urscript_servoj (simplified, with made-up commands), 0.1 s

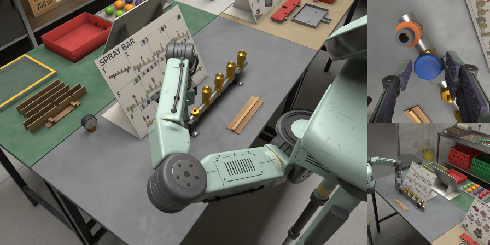R joints -69 109 71 126 -116 -93 58, 582 5 95, 0 0 -100, 87 -49 0, 49. Torso joints 620. Base. Camera 191 548 830, 38 -55 -75, -82 -58 0
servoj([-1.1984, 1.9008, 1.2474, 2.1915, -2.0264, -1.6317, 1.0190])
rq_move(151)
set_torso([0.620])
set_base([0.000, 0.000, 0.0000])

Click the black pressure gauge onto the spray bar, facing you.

servoj([-1.2030, 1.9154, 1.1995, 2.1470, -2.0628, -1.6778, 1.0399])
rq_move(169)
